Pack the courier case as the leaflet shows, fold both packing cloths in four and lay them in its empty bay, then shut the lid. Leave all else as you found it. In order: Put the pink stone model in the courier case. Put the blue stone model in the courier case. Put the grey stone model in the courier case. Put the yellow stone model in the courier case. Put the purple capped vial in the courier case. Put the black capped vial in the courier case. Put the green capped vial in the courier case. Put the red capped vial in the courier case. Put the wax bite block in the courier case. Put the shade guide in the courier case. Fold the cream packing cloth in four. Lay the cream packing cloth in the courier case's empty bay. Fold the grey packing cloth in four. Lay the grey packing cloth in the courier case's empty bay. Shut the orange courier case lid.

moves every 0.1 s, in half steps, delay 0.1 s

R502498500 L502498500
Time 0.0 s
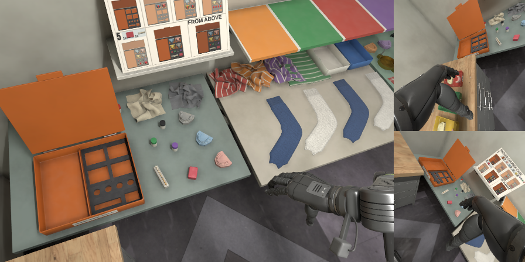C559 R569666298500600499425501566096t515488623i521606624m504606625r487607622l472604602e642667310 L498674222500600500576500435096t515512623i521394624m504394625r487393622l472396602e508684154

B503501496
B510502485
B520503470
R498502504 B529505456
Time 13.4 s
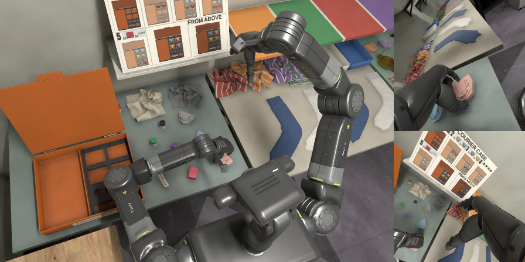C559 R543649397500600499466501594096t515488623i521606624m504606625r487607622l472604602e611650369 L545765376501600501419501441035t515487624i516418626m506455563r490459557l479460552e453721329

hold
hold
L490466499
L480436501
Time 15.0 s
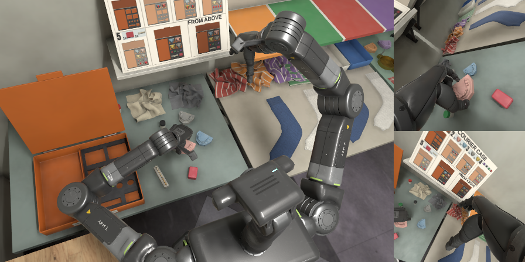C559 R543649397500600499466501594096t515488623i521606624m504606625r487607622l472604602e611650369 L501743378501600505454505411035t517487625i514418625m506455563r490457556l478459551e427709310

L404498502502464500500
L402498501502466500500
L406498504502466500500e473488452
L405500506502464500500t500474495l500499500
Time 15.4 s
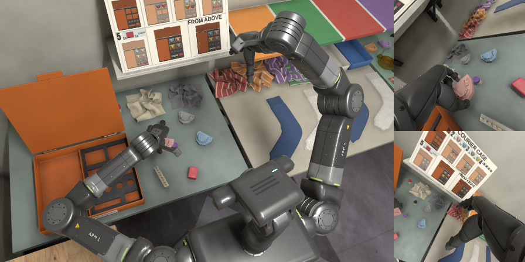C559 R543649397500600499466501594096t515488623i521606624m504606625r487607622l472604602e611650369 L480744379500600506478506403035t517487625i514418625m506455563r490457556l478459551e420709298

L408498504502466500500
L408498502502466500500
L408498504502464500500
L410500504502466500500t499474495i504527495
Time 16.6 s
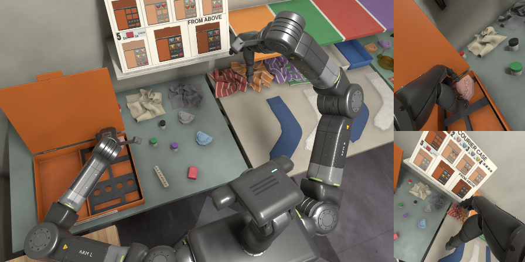C559 R543648397500600499466501594096t515488623i521606624m504606625r487607622l472604602e611650369 L434753381497600508534508406035t515487624i516418626m506455563r490457556l478458551e414709281

hold
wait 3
L504496500
L506496500
hold
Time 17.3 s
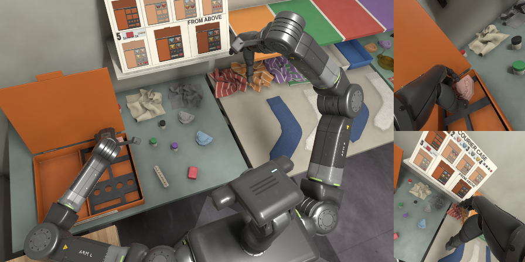C559 R543649397501600499466501594096t515488623i521606624m504606625r487607622l472604602e611650369 L434753381497600508535508407035t515487624i516418626m506455563r490457556l478458551e414709281

hold
hold
L500508502
L498520506
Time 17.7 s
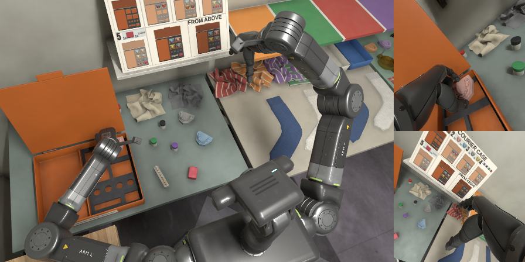C559 R543648397500600499466501594096t515488623i521606624m504606625r487607622l472604602e611650369 L434753382497600508535508407035t515487624i516418626m506455563r490457556l478458551e414709281

L497524508
L500520506
L500518504
L502518500
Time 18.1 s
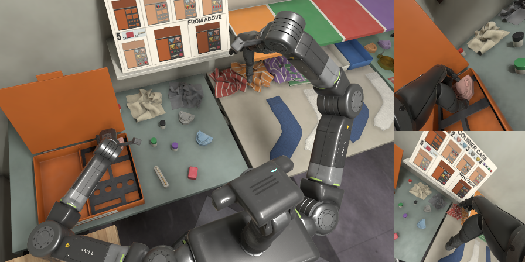C559 R543649397501600499466501594096t515488623i521606624m504606625r487607622l472604602e611650369 L434759383497600508535508407035t515487624i516418626m506455563r490457556l478458551e415711282

L502518498t502474495
L500516498
L500508498
hold
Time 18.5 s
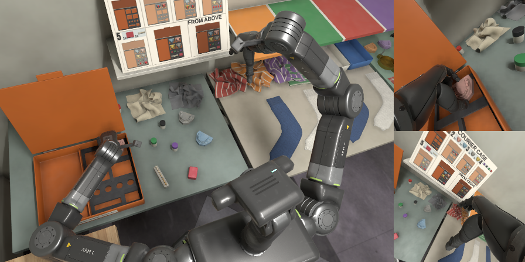C559 R543648397500600499466501594096t515488623i521606624m504606625r487607622l472604602e611650369 L433763383497600508535508407035t515487624i516418626m506455563r490457556l478458551e415713282

hold
hold
L504500498498500500500
L506504498
L504504500
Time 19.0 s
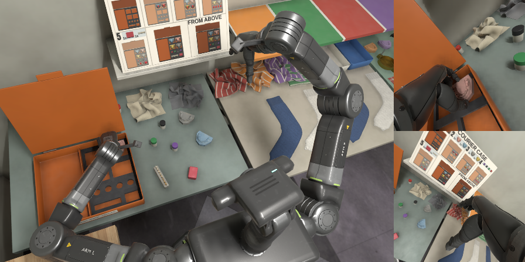C559 R543648397500600499466501594096t515488623i521606624m504606625r487607622l472604602e611650369 L434764383497600507535507407035t515487624i516418626m506455563r490457556l478458551e415713282

L502506500
L502506498
L502506498
hold
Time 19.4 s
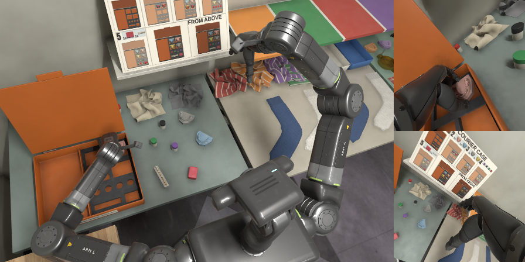C559 R543649397500600499466501594096t515488623i521606624m504606625r487607622l472604602e611650369 L434766383497600507535507407035t515487624i516418626m506455563r490457556l478458551e415714282

hold
hold
L502498498
L500498498
L500500498
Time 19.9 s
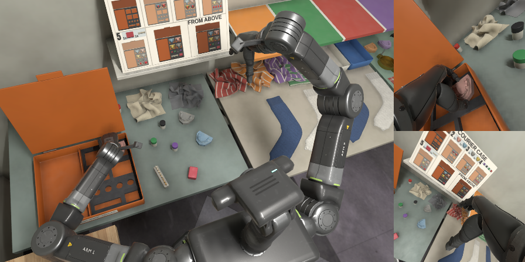C559 R543649397500600499466501594096t515488623i521606624m504606625r487607622l472604602e611650369 L434766383497600507535507407035t515487624i516418626m506455563r490457556l478458551e416714282

L500500498
hold
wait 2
Lt502480497i501521497
Lt500493500i500507500
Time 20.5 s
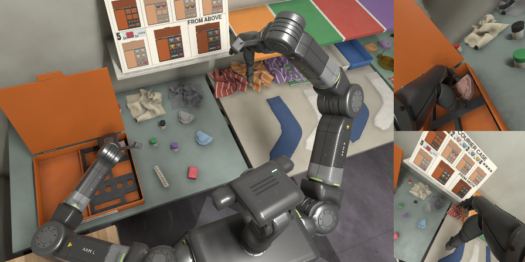C559 R543649397500600499466501594096t515488623i521606624m504606625r487607622l472604602e611650369 L434766383497600507535507407035t515487624i516418626m506455563r490457556l478458551e415714282

Lt500501500i500499500
Lt500501500i501499500
Lt500502500i501498500
L502500498500500500500t500503500i500498500
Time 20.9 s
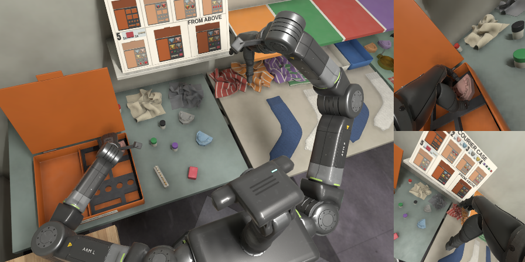C559 R543649397500600499466501594096t515488623i521606624m504606625r487607622l472604602e611650369 L433766383497600507535507407037t515488625i516416626m506455563r490457556l478458551e416714282

Lt500504500i500497500
Li500499500
Lt500504500i500501500
Li500501500
Lt500504500
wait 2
Lt499500500i499502500m500501511r500503510l501503509
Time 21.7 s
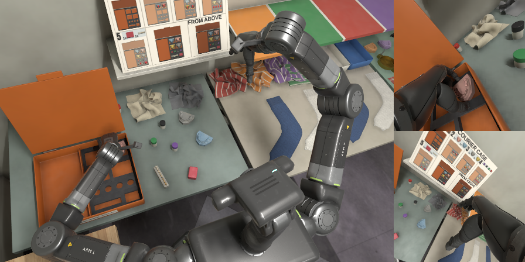C559 R543649397500600499466501594096t515488623i521606624m504606625r487607622l472604602e611650369 L434766383497600506535507407042t516492625i516415626m506455563r490457556l478458551e416714282

Lt499497500i499504500
Lt499496500
Lt500496500i500499500
Lm500500501
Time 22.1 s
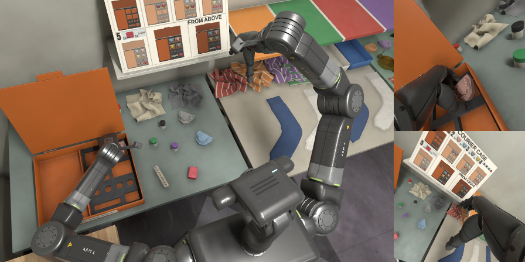C559 R543648397500600499466501594096t515488623i521606624m504606625r487607622l472604602e611650369 L434766383497600506535507407039t515491625i515416626m506456574r490460566l479461560e416714282

Lt500496500
hold
Lt500496500
Lt500496500
hold
Lt500496500
hold
Lt500496500
Lt500501500
Lt500496500i500505500m500500499r500500499l500500499
Lt501493500i501507500m500500497r500500497l500500498
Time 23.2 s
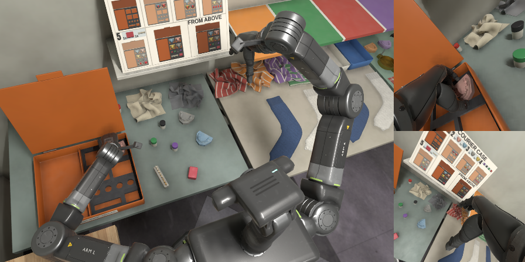C559 R543649397500600499466501594096t515488623i521606624m504606625r487607622l472604602e611650369 L434766383497600506535507407037t515488625i515416626m506456574r490460566l479461560e416714282

Ll501500497
Lt501491499i501507499m500500497r500500497
Lt500491499i500508499m500500497r500500497l501499497
Lt500491499m500500497r500500497
Lt500491499i500508500m500500497r500500497l500500498
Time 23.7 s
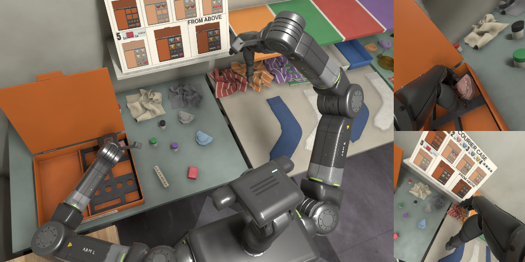C559 R543649397500600499466501594096t515488623i521606624m504606625r487607622l472604602e611650369 L434766383497600506535507407034t515486624i515418625m506456570r490460562l479461556e416714282

Lt501491499m500500497r500499498l500500498
L500500498
L498500498
Lt501491499i501510499m500499499r500499499l500499499
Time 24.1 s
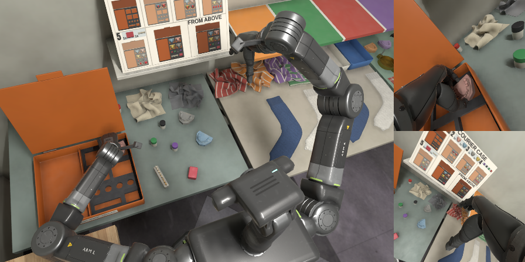C559 R543649397500600499466501594096t515488623i521606624m504606625r487607622l472604602e611650369 L433766383497600507535507407031t514484624i515419625m506456567r490459559l479460554e416714282

L498500498t500490499i501511499m500499498r500499498
Lt500488499i501512499l500499499
hold
Lm500500498r499499498l500499498
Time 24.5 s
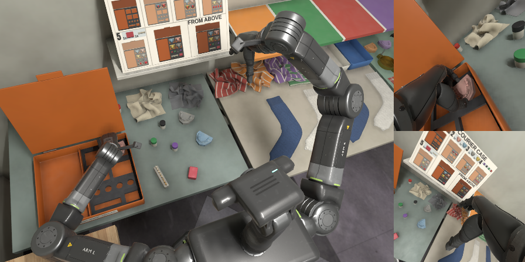C559 R543649397500600499466501594096t515488623i521606624m504606625r487607622l472604602e611650369 L433766383497600507535507407031t515484624i515420625m506455565r490458558l478459553e415714282

hold
Lt500491499i501509499m500500499r500499499l500500499
Lt500497500i500503500m500500501r500500501l500500501
Lt500501500i500499500r501501501
Lt500501500i500499500l500500501
Lt500502500i500498500
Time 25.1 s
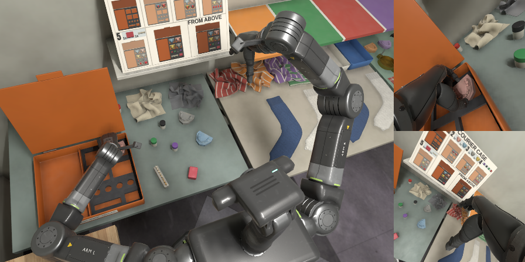C559 R543649397500600499466501594096t515488623i521606624m504606625r487607622l472604602e611650369 L433766383497600507535507407032t515484625i515419625m506455564r490458557l478458552e415714282

Lt500502500i500498500
L500498498t500507500i500495500m500500502r500500502l500500501
Lt500508500i500497500m500501505l501501503
Lt500508500i500499500m500500506r499501506l500501503
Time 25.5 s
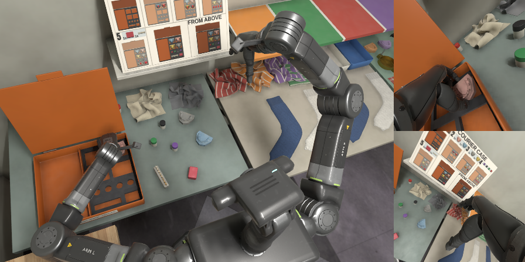C559 R543649397500600499466501594096t515488623i521606624m504606625r487607622l472604602e611650369 L433766383497600506535507407038t515488624i515415625m506455565r491459558l478458553e415714282

Lm500500506l501502505
Lm500500505r499500504
Lm500501504r500500502
Lr500500502l500500502
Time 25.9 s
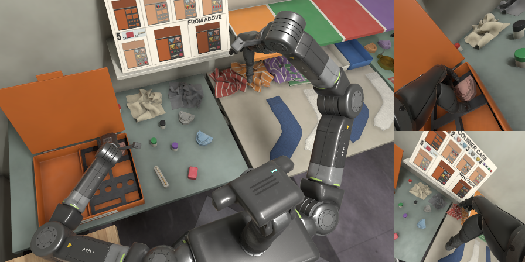C559 R543648397500600499466501594096t515488623i521606624m504606625r487607622l472604602e611650369 L433766383497600506535507407043t515494624i515415625m506456572r490459564l479461558e415714282

Lt499500500
Lr500500502
L502496498t499499500
L502482498
L502464496t500498500
L504452494
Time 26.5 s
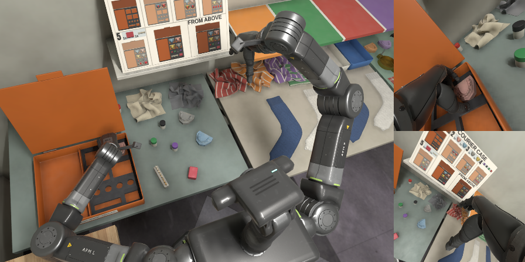C559 R543649397500600499466501594096t515488623i521606624m504606625r487607622l472604602e611650369 L433765383497600506535507407043t514494624i515415625m506457574r490460566l478461559e415714282

L506448494
L507440492e494474500
L509438491
L507458492
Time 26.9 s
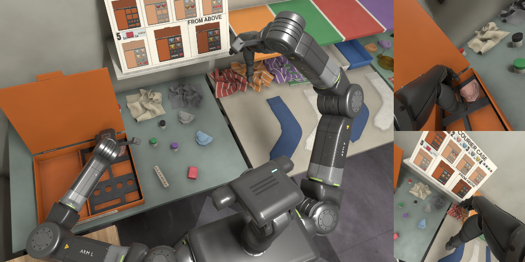C559 R543649397500600499466501594096t515488623i521606624m504606625r487607622l472604602e611650369 L434755382497600507535507407041t515492624i515415625m506457574r490460566l478461559e414710281

hold
hold
hold
hold
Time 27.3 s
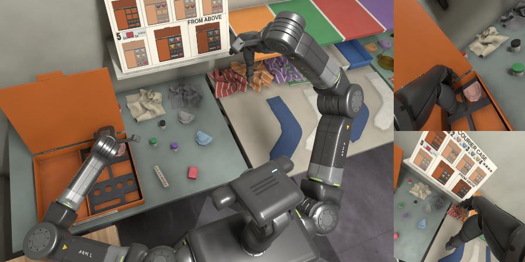C559 R543648397500600499466501594096t515488623i521606624m504606625r487607622l472604602e611650369 L434750381497600507535507407041t515492624i515415625m506457574r490460566l478461559e414708281

L542486501498508500500t500503500i500496500
L582476505498518500500t500506500i500493500
L602472511498522500500
L601476513498522500500
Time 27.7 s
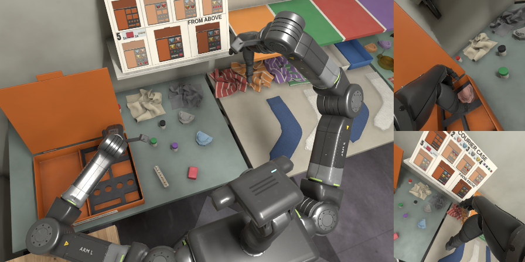C559 R543648397501600499466501594096t515488623i521606624m504606625r487607622l472604602e611650369 L445747382498600506527506404047t515496625i515410626m506457574r490460566l478461559e415708284

L605482513498526500500e518496553
L605492515498528500500
L607498519498530500500
L607504523498530500500
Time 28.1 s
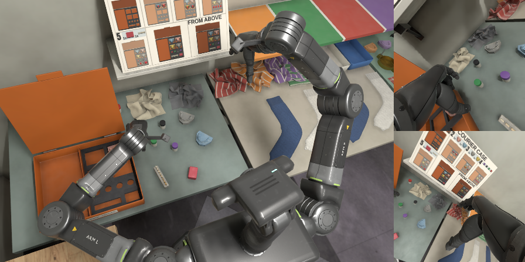C559 R543649397501600499466501594096t515488623i521606624m504606625r487607622l472604602e611650369 L467744385499600505508505400051t514498624i515408625m506457574r490460566l478461559e419708295

L604506527498530500500
L602506527500530500500e544506563
L603504525500530500500e546502561
L605504525500530500500e552502562
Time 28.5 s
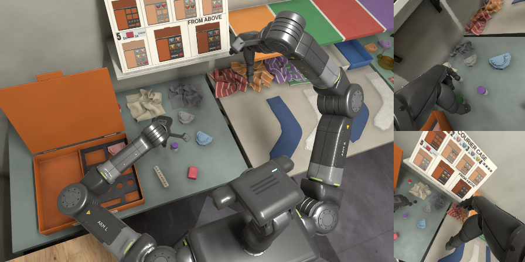C559 R543648397500600499466501594096t515488623i521606624m504606625r487607622l472604602e611650369 L489746391499600504486503401051t514498624i515408625m506457574r490460566l478461559e427710309

L605506523498530500500
L603506523498528500500
L599512523500528498500
L593518520500528498500
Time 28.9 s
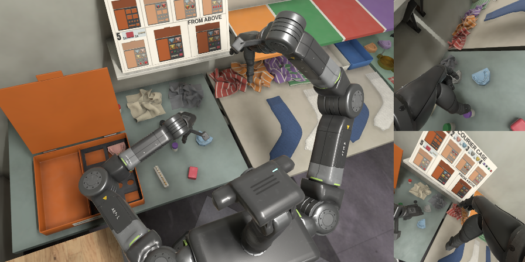C559 R543649397500600499466501594096t515488623i521606624m504606625r487607622l472604602e611650369 L511748396500600502465501406051t514498624i515408625m506457574r490460566l478461559e439711322

L567530515500520500500
L544540509500510500500
L526546508502506500500
L520544505502506498500e518518505
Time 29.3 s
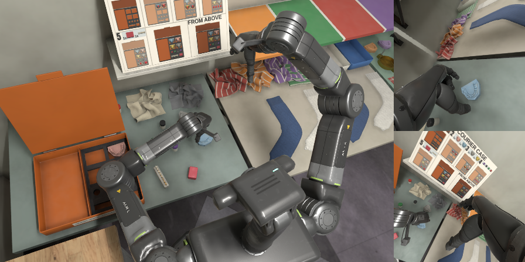C559 R544649397500600499466501594096t515488623i521606624m504606625r487607622l472604602e611650369 L524755400500600501453501412051t514498624i515408625m506457574r490460566l478461559e450714329

L510526503
L502508500
hold
hold
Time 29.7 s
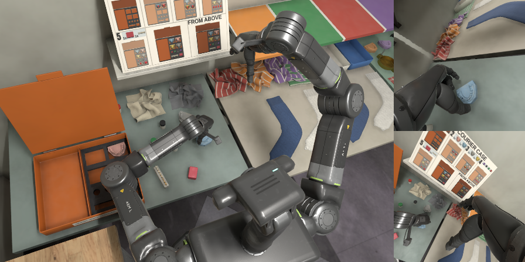C559 R543649397500600499466501594096t515488623i521606624m504606625r487607622l472604602e611650369 L526760401500600502452502413051t514498624i515408625m506457574r490460566l478461559e452717330

hold
hold
L498498498
L496498496
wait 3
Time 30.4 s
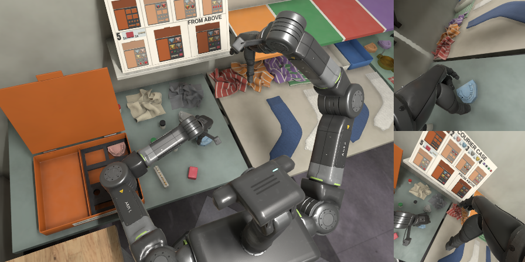C559 R543649397500600499466501594096t515488623i521606624m504606625r487607622l472604602e611650369 L526760401501600502452502413051t514498624i515408625m506457574r490460566l478461559e451717329

L498514500
L496528500
L496532500500502500500
L496526498
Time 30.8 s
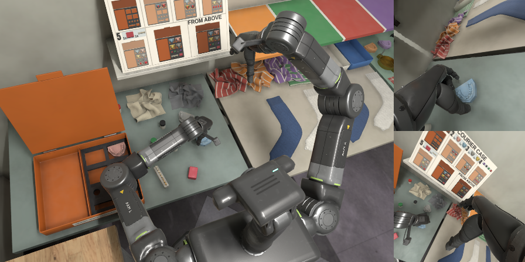C559 R543649397500600499466501594096t515488623i521606624m504606625r487607622l472604602e611650369 L525764401501600502452502413051t514498624i515408625m506457574r490460566l478461559e452719329

L498524498
L498522496
L500512496
hold
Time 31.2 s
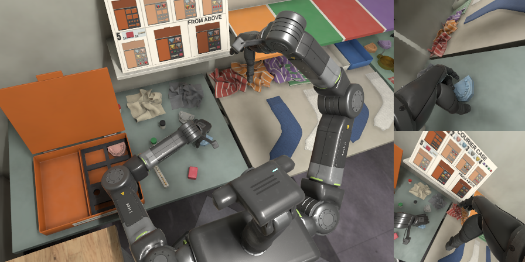C559 R543649397500600499466501594096t515488623i521606624m504606625r487607622l472604602e611650369 L525769401501600502451502413051t514498624i515408625m506457574r490460566l478461559e452722328

L500498498
hold
Lt500498500i500502500
Lt500496500i500504500
Li500504500
Lt501496500i500504500
Lt501496500i500505500
Lt500496500
Lt500496500i500505500
Lt500496500i500499500
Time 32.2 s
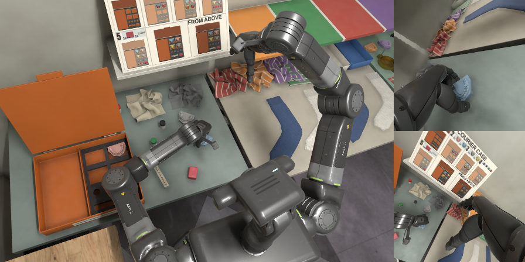C559 R543649397500600499466501594096t515488623i521606624m504606625r487607622l472604602e611650369 L525770401500600502451502413041t515492624i515415625m506457574r490460566l478461559e452722328

Lt500496500i500499500
Lt500497500i500505500
Lt501488499i501516499m500500498r500500498l501500498
Lt501478497i502525497m500500497r500500497
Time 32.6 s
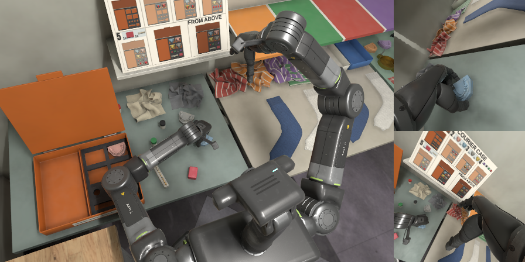C559 R543649397500600499466501594096t515488623i521606624m504606625r487607622l472604602e611650369 L525770401500600502451502413037t515489624i515416626m506457574r490460566l478461559e452722328

Lt502474496i503526496m500500497l501500497
Lt502472495i503527495m500500497r500500497
Lm500500497r500500497l501500498
Lm500500497l500500498
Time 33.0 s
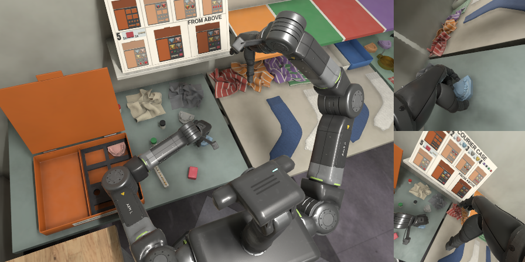C559 R543649397500600499466501594096t515488623i521606624m504606625r487607622l472604602e611650369 L525770401500600502451502413035t515488624i516418626m506457570r490460563l479461556e452722328

Lm500500497r500500497l500500498
L498496498
L498486498m500500497r500499497l500499498
L500474500
L500470498m500500497r500499497l500499498
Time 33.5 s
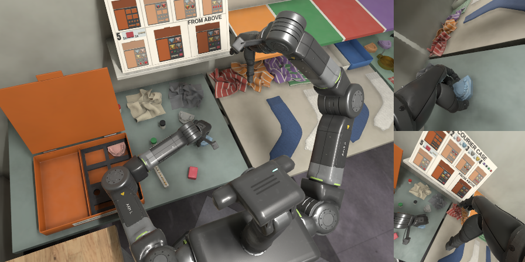C559 R543649397500600499466501594096t515488623i521606624m504606625r487607622l472604602e611650369 L525769401500600502451502413035t515488624i516418626m506457567r490460559l479460554e452722328

L500474496
L500482496
Lt503473495m500499499r500499499l500499499
hold
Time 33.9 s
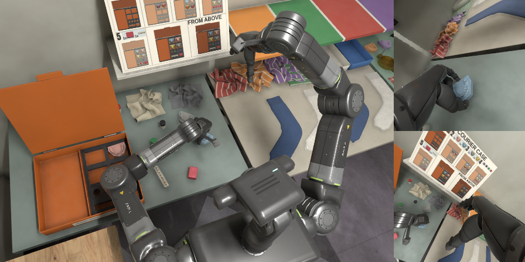C559 R543649397500600499466501594096t515488623i521606624m504606625r487607622l472604602e611650369 L525765401500600502451502413035t515488624i516418626m506457564r490459557l478459552e451720329

hold
L490466495
L480434493
L473418490e474454498
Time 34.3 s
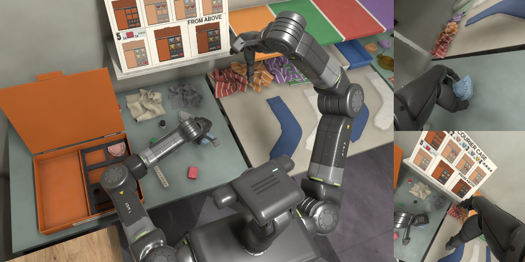C559 R543649397500600499466501594096t515488623i521606624m504606625r487607622l472604602e611650369 L525762400500600502451502413035t515488625i516418626m506456563r490458556l478458551e451719329

L467424486500498500500
L447434480500492500500
L425452477500486500500
L406472474500480500500
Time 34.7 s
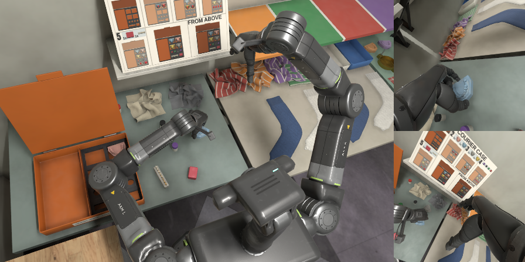C559 R544649397500600499466501594096t515488623i521606624m504606625r487607622l472604602e612650369 L517747398500600502453502412035t515488624i516418626m506456563r490458556l478458551e444710326

L396490471500476500500
L392498471502474500500e436496434
L392498471502476500500e440494432
L394498471502476500500e447494430
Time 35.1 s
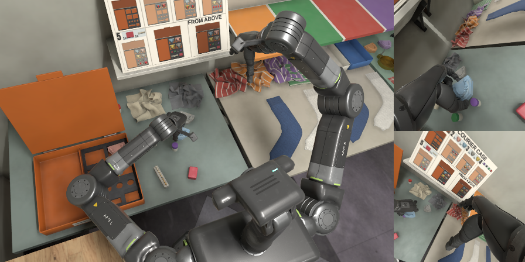C559 R543649397500600499466501594096t515488623i521606624m504606625r487607622l472604602e612650369 L496744392500600503468503405035t515488624i516418626m506456563r490458556l478458551e431709314

L394498471502476500500
L394498473502476500500
L393500475500476500500
L396498473500476500500
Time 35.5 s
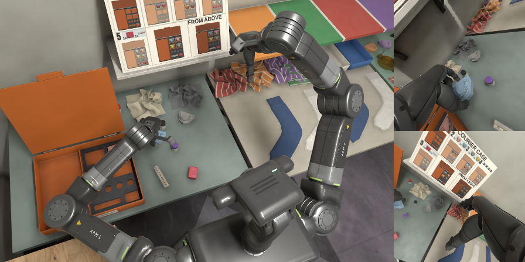C559 R543648397500600499466501594096t515488623i521606624m504606625r487607622l472604602e611650369 L473744387500600505486505401035t515488624i516418626m506456563r490458556l478458551e420708299

L394496471502476500500
L396496469502476500500e476486434
L394494471502474500500e480482437
L393494475502474500500
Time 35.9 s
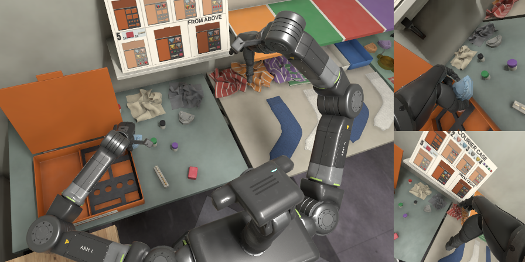C559 R543649397500600499466501594096t515488623i521606624m504606625r487607622l472604602e611650369 L450744381499600506504506400035t515488624i516418626m506456563r490458556l478458551e414706284

L395496475502476502500
L398504473502476502500
L404510474502476500500
L427522483500480500500
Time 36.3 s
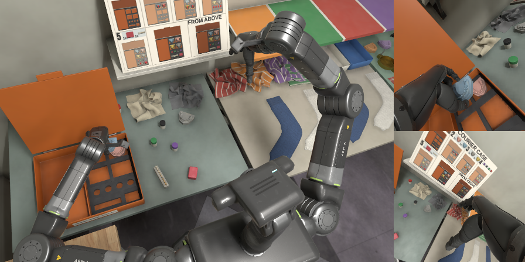C559 R543649397500600499466501594096t515488623i521606624m504606625r487607622l472604602e612650369 L427744375498600507522508403035t515488624i516418626m506456563r490458556l478458551e412704272

L452532493500488500500
L472540500500492502500
L482542505500494502500
L489542507502496500500t504473495m500499500r499499499
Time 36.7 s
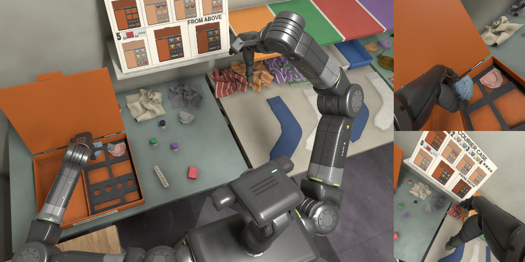C559 R543648397501600499466501594096t515488623i521606624m504606625r487607622l472604602e612650369 L414751373497600507532507406035t515488624i516418626m506456563r490458556l478458551e411705268

L490540503502496500500
L494522502
L500506500
hold
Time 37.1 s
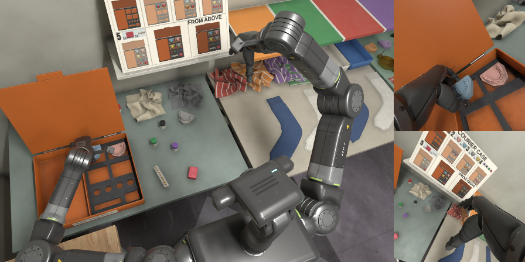C559 R543649397501600499466501594096t515488623i521606624m504606625r487607622l472604602e612650369 L412759375497600507535508407036t517488625i516418626m506455563r490457556l478458551e412708269

hold
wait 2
L504494500t501473495
hold
hold
